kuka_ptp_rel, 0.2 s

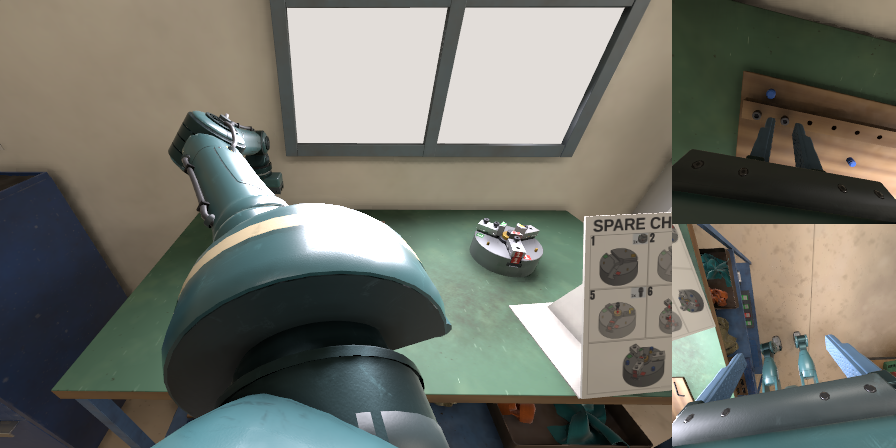R joints 107 18 -73 76 -79 115 -117, 475 -74 332, 0 0 -100, 0 -100 0, 110. L joints 68 118 -108 46 126 -72 -2, -35 800 71, 1 1 -100, 98 -21 1, 26. Torso joints 362. Base. Head 80 34. Camera 45 87 489, 15 82 -56, 98 -18 0

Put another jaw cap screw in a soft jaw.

L: PTP_REL {A1 1.86, A2 -0.62, A3 -2.36, A4 -0.25, A5 0.09, A6 1.13, A7 -0.04}
